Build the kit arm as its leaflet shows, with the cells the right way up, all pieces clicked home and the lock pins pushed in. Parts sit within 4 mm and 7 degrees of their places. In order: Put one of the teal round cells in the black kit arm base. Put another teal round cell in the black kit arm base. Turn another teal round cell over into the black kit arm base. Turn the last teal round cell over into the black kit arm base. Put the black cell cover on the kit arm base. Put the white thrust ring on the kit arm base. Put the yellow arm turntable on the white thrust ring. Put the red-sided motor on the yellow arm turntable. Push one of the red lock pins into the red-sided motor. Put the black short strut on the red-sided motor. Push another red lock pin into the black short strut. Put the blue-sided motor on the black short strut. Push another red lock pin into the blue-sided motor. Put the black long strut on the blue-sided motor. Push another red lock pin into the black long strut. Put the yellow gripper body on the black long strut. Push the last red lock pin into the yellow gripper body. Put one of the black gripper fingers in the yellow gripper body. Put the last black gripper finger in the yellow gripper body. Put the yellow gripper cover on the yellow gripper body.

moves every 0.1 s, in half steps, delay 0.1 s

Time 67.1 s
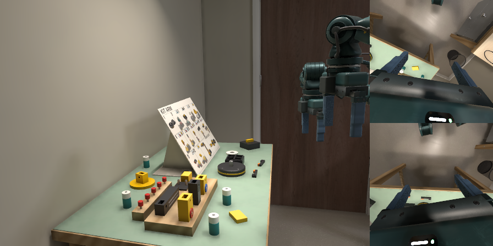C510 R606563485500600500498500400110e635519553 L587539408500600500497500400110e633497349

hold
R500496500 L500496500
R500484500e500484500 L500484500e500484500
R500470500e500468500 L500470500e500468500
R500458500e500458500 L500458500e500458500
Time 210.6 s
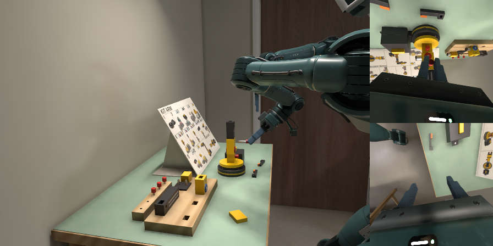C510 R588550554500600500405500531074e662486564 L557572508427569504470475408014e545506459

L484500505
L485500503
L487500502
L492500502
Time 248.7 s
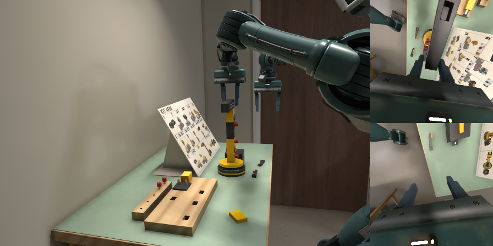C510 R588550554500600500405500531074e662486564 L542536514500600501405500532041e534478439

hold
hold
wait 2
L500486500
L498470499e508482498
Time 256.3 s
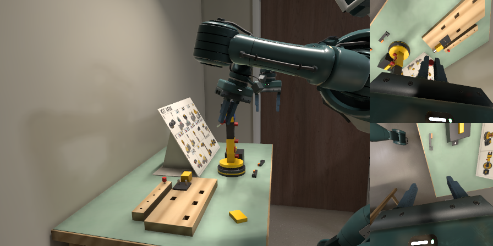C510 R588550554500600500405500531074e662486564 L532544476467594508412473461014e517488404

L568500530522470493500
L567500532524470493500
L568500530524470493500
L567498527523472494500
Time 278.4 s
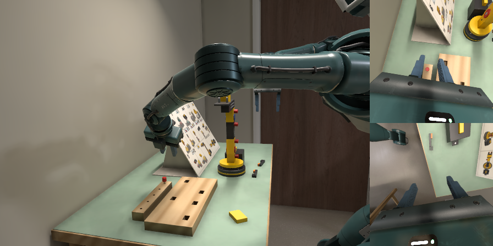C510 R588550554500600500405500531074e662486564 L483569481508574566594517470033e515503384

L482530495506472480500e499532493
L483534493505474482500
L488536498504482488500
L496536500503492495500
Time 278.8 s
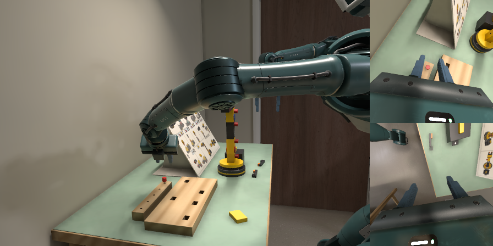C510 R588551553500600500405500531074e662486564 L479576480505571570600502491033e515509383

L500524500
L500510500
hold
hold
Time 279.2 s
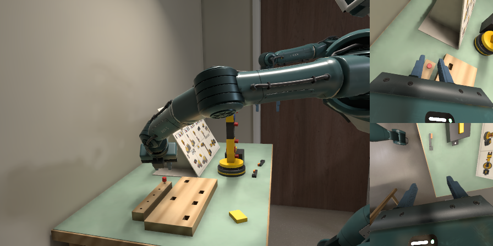C510 R588550554500600500405500531074e662486564 L478581480504570572600500495033e515512384

L501512498
L502524496498500499500
L501532498
L500532500
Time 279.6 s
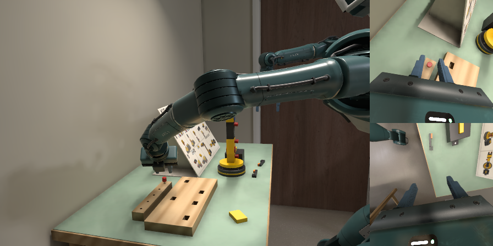C510 R588550554500600500405500531074e662486564 L479585480504570571600499495033e515514384

L501528498
L501520498
hold
hold
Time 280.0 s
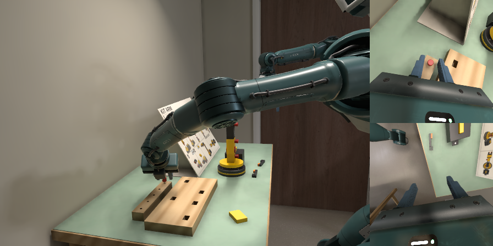C510 R588550554500600500405500531074e662486564 L479590480504570571600499495033e516518385

hold
L500500500500500500467
hold
hold
hold
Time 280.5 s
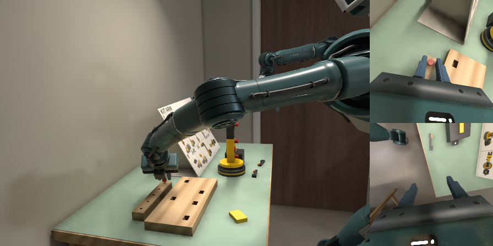C510 R588550554500600500405500531074e662486564 L479590480504570571600500495018e516518385

hold
hold
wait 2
L500490500
L500478500
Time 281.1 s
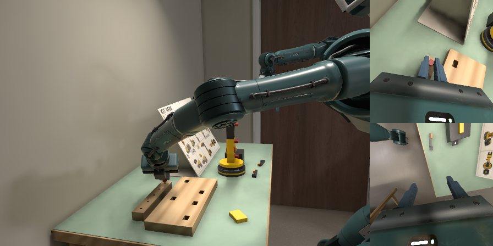C510 R588550554500600500405500531074e662486564 L479590480504570571600500495014e516518385

L500462500
L503452499499502502500
L510452494497506505500
L521458486494510511500
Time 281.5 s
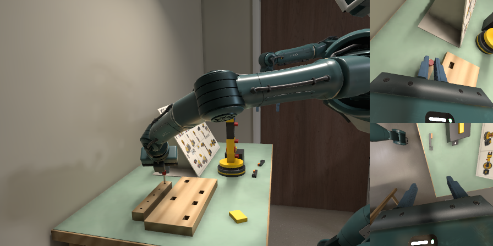C510 R588550554500600500405500531074e662486564 L479583480504570571600500495014e515513383

L535466478491514518500
L545472472489520524500
L549476467488522526500
L553476465486522526500
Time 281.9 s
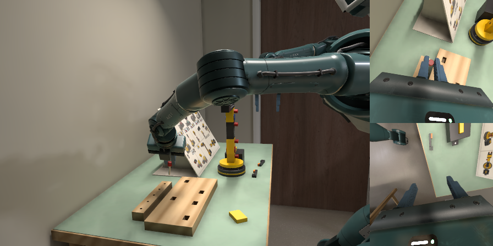C510 R588550554500600500405500531074e662486564 L486575475501575566598512484014e517504377

L552476467486524526500e515478460
L552476467486524526500e517490457
L552476467486522526500e516494461
L551474468485522528500e517494459
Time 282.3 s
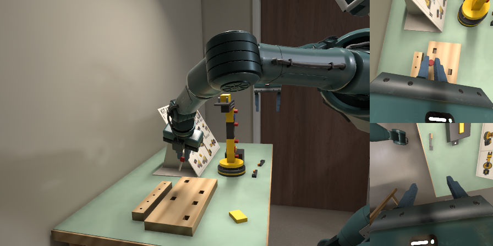C510 R588550554500600500405500531074e662486564 L497570467496581558589529465014e520498368

L549474467487524529500
L549476467488524527500
L551476473486522526500
L552474480485522528500e508500486
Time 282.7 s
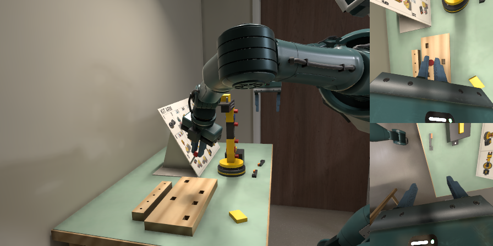C510 R588550553500600500405500531074e662486564 L508564460487585551574543448014e524497360

L549474490486522526500
L548474494486522526500
L548472503485522528500
L549472510485522528500
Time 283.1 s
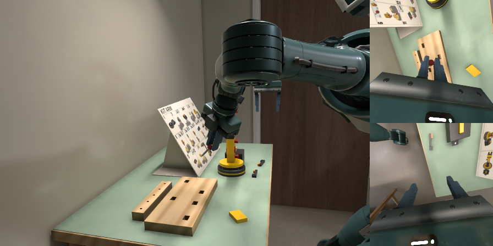C510 R588550553500600500405500531074e662486564 L519558457477586545554550432014e525496359

L547472518488522527500
L549472524488522527500
L548470533487522529500
L549470540485522528500e490440603
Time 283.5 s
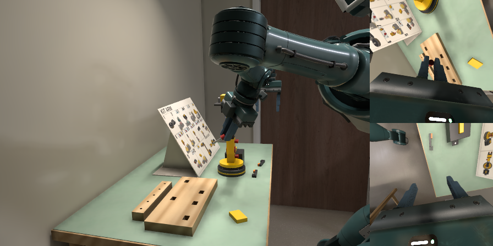C510 R588550553500600500405500531074e662486564 L530552461466585541531551420014e521489370

L549470544485522528500e499438611
L547470543488522527500e513442607
L546468545488522527500
L548468546487520529500
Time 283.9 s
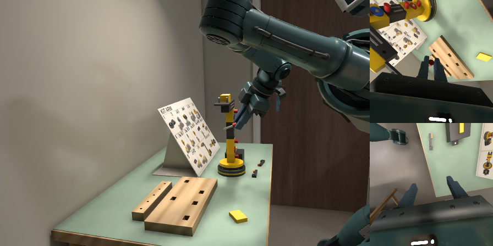C510 R588550554500600500405500531074e662486564 L540545470454580538506546411014e521476393

L548468546487520529500
L548468546488522527500
L540470544488522526500
L530474541488518523500e546468561
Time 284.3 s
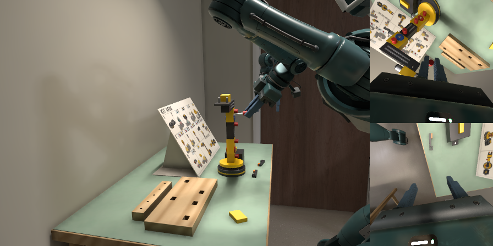C510 R588550554500600500405500531074e662486564 L550538480444573539483535408014e529466415

L504482531491512516500
L481492522
L481498510501502503500
hold
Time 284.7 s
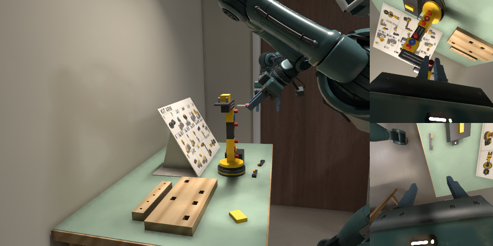C510 R588550554500600500405500531074e662486564 L552535487439568540470526408014e534462422

L500500500
hold
L498500499
L493500501
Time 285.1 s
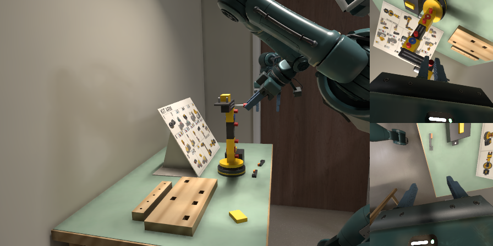C510 R588550554500600500405500531074e662486564 L551534487438568540470526408014e534463422

L489500503
L485502503
L485502503
L486500504
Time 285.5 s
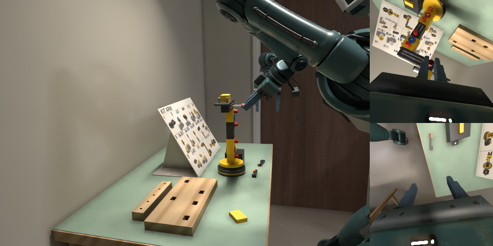C510 R588550554500600500405500531074e662486564 L549535488438568540470526408014e533463421

L486500504
L489500503
L494500503
hold
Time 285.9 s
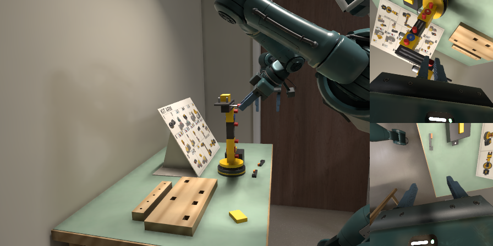C510 R588550554500600500405500531074e662486564 L546535488438568540470527408014e532464419

hold
hold
L496500500
L490500501
L484500505
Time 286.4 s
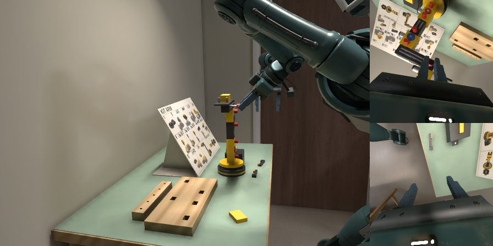C510 R588550554500600500405500531074e662486564 L546535489438568540470526408014e531464419

L478500507
L477500508
L481500506
L488500505
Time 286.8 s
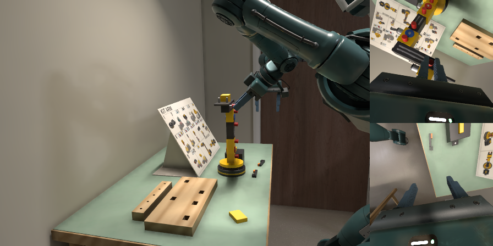C510 R588550554500600500405500531074e662486564 L541535490438568540470527408014e530465417

L494500503
L497500501
L497500501
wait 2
L497500501500500500516
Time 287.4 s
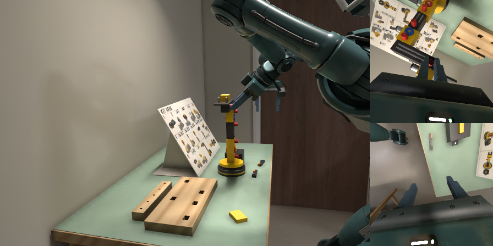C510 R588550553500600500405500531074e662486564 L540535491439568540470526408014e529466416

Le505494498
hold
hold
hold
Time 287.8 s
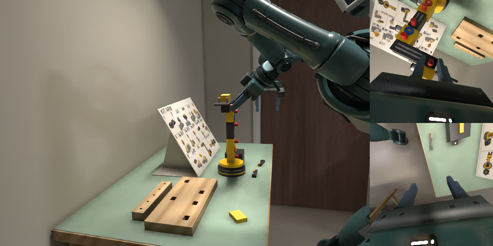C510 R588550554500600500405500531074e662486564 L540535491438568540470526408030e530465416

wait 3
R495512488500500500460 L514500496
R487528473500500500460 L526502489
R479546455500500500460 L534506480497498496500
R471560439 L533514468496494491500
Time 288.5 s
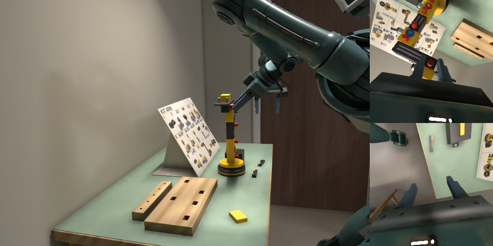C510 R587553551500600500405500531074e659486564 L543535490439568540469527409030e531465417

R468568433 L517528455493490483500
R467570430e432508495 L497540442491486475500
R466568432500500500465 L487546436489482469500
R468566433 L485550435489482469500e469530440
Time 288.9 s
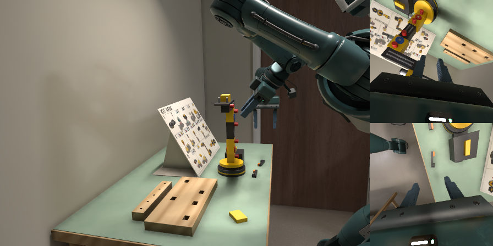C510 R580567537501600500405501531059e646489564 L546540480445577533479525406030e528467414

R469570431 L487552436489482469500e472532437
R467568430 L488550439489482469500
R466556427 L487550441489482469500
R464544424499500502500 L488552439488482468500
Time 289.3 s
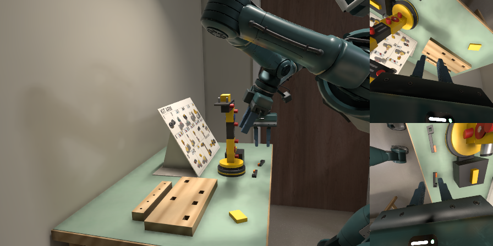C510 R574582522501600500405501531033e628494560 L543551467461590520498521402030e522475400

R464530424 L489552440488482468500
R469522431 L488554441489480469500
R479524455 L489554444489480469500
R490528481 L490550447490482472500
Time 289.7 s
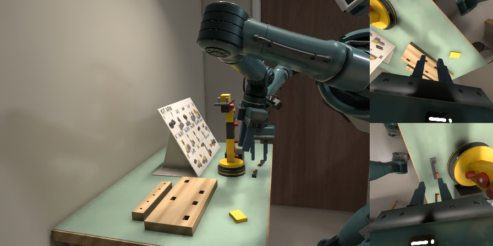C510 R566590506501600500405501531033e613500552 L541563453482598508516511402030e518485386

R498520495 L493540458492486477500e503524456
L496526473495492484500
L498512487498496492500
hold
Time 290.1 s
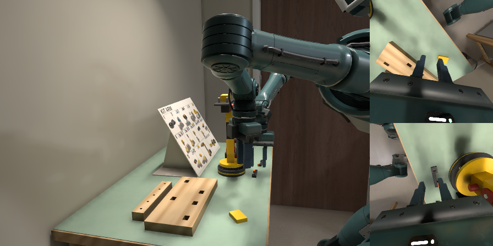C510 R565594503500600500405500531033e611502550 L539571444499600501527501404030e519491376

hold
L500500500
R499502502
R494512503
R488522505500502500500e489506492
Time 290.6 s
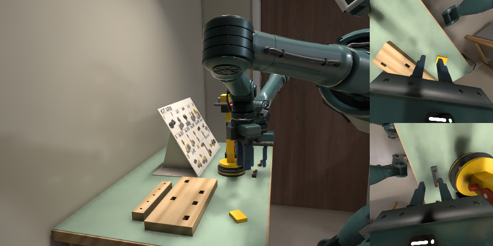C510 R565594503500600500405500531033e611502550 L539572444500600501528501404030e519492375

R491530504e489512492
R494532503502502501500
R497528501
R499518502
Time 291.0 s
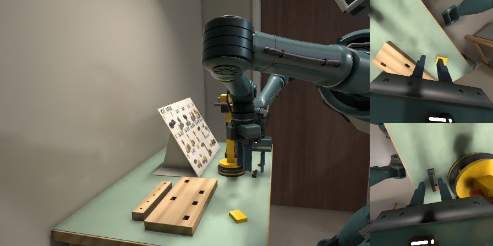C510 R563600504500600500405500532033e609505549 L539572444500600501528501404030e519492375

R500510500
hold
hold
R500500500500500500467
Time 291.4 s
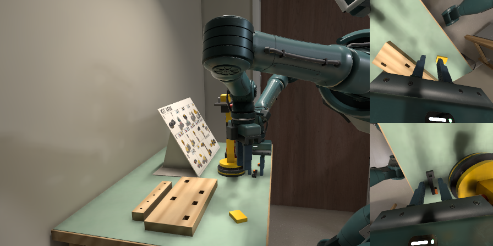C510 R563602504500600501405500533033e608507548 L539572444500600501528501404030e519492375

hold
hold
hold
hold
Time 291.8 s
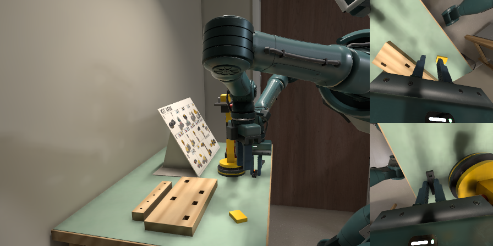C510 R563602504500600501405500533011e608507548 L539572444500600501528501404030e519492375

hold
hold
hold
R500482500
R504468500500502500500
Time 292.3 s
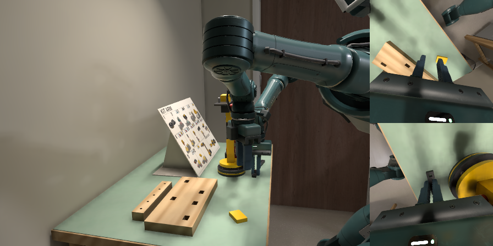C510 R563602504500600501405500533008e608507548 L539572444500600501528501404030e519492375

R519468494500510500500
R533478488500520500500
R542488486500530500500
R546492486498536499500
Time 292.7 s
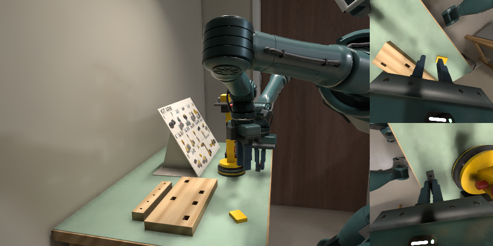C510 R568596502500600501409499542008e610503550 L539572444500600501528501404030e519492375

R542486486498538499500
R531474489498538499500
R523462492498538499500
R514452494498538499500
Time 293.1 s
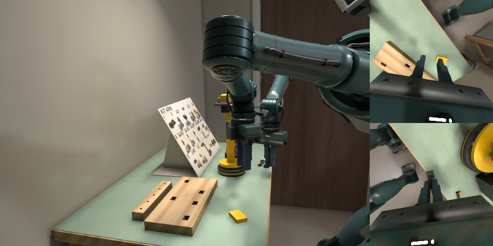C510 R576592500500600500425500566008e614501553 L539572444500600501528501404030e519492375

R506442497497538501500e518464505
R503436499497538501500
R500434500498538499500
R500436500498538499500
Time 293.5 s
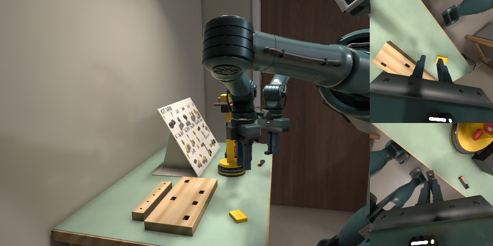C510 R577579499499600498447501585008e619494555 L539572444500600501528501404030e519492375

R498434499498538499500
R501434498496538498500
R501436498496536498500
R500436500497536501500e522462498
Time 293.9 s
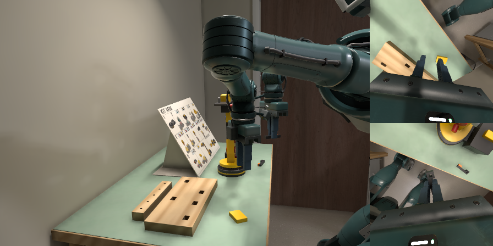C510 R577564499499600496474503596008e623487555 L539572444500600501528501404030e519492375

R500434500498538499500e521460495
R501434498498538499500e521464495
R498434499498538499500e521466495
R498436499497538501500e520466493
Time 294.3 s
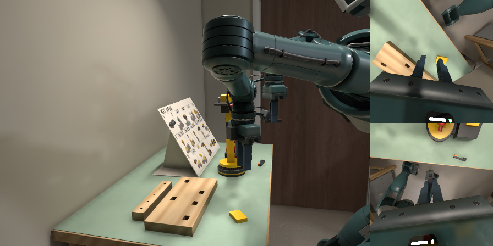C510 R577550499498600495502505600008e628479555 L539572444500600501528501404030e519492375

R500434500498538499500
R500434500498536499500
R498434499496538498500
R498436499496538500500
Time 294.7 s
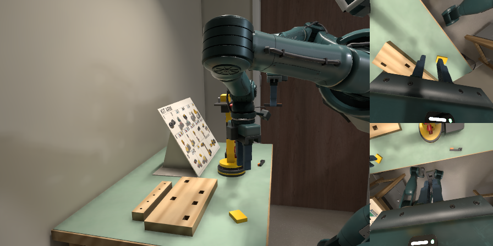C510 R577535499497600495530506595008e633471553 L539572444500600501528501404030e519492375

R495442497497536501500
R490446497498536499500
R483452493499538497500
R478460490499538497500
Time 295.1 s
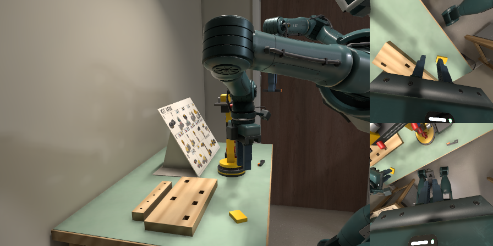C510 R575523498496600494556508582008e636465550 L539572444500600501528501404030e519492375

R473466488500538500500e487468470
R466472486500538500500e481470467
R459478483500538500500
R453486482501538498500
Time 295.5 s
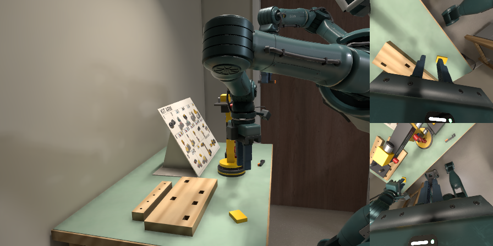C510 R569516496495600495578507563008e632459544 L539572444500600501528501404030e519492375

R450494480499536497500
R444498477499536497500
R441502475501538498500
R441502475501538498500
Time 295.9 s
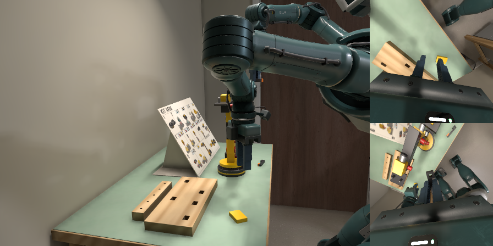C510 R557514491496600497592505538008e623456535 L539572444500600501528501404030e519492375

R441502475501538498500
R440504477501538498500
R441504475501538498500
R439502474501538498500
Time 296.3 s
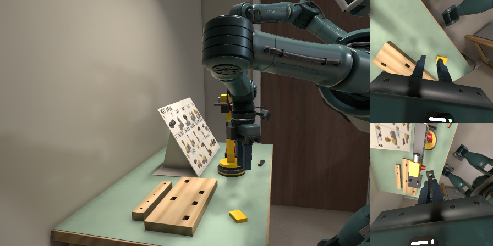C510 R544515485497600499599503510008e612456524 L539572444500600501528501404030e519492375

R439502474501536498500
R443504476501536498500
R444508477501534498500
R451514478501530498500
